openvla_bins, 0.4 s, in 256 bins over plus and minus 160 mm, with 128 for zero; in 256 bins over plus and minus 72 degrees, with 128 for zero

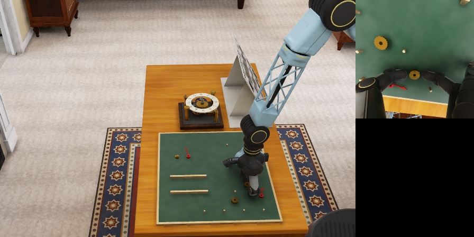R 261 253 1624, 1 78 62, -18 -61 77, 34, tips 0 -30 158, 30 124 157, 0 28 160, -30 125 157. Camera 1205, -1 -79 -61

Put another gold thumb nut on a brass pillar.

128 128 128 128 128 128 36 128 132 128 128 128 128 128 122 128 128 128 128
